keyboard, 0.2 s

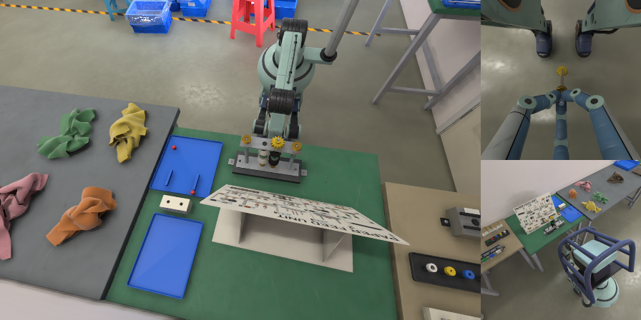R 161 1243 733, 11 82 57, 78 29 -56, 2, tips 0 -8 146, 8 5 146, -8 5 146. Base. Camera 1484, -2 88 48, 100 3 0

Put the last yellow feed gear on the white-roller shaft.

> a3 s11 k1 z6
